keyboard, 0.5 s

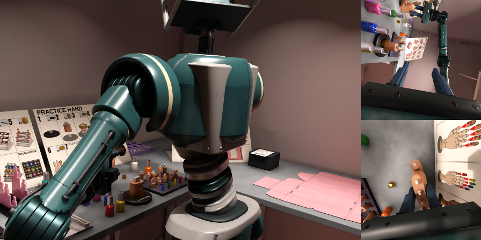R -277 453 1468, -1 100 0, -87 -1 49, 26. L -172 344 1046, 26 0 97, 0 -100 0, 56. Base. Camera 527, 1 18 98, 100 -7 0

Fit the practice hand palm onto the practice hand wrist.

R> d1 r21 s1 x14
